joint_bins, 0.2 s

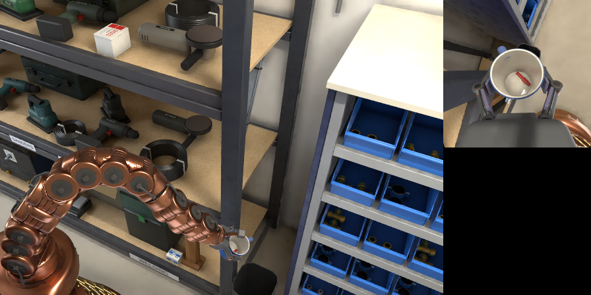R joints 67 13 -10 26 -74 -7 -77, 437 -540 715, 48 -39 -79, -86 -40 -32, 77. Torso joints 419. Camera -326 -869 1919, 66 34 -67, 47 -89 1

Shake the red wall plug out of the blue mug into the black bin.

142 138 130 121 129 121 121 180 128
